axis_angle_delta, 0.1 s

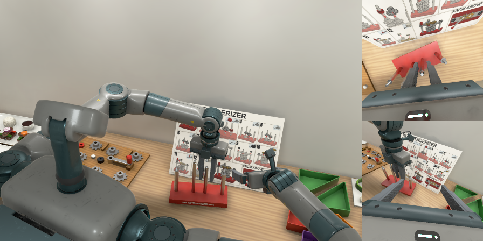R 608 -274 228, 65 53 -54, 63 -78 0, 128. L 626 -93 107, 0 0 -100, 16 -99 0, 30. Base. Camera -460 -565 1169, 73 39 -57, 49 -87 2

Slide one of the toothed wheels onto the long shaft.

right position: 0.0 0.0 0.0
left position: 0.0 0.1 0.5
base: 0.0 0.0 0.0
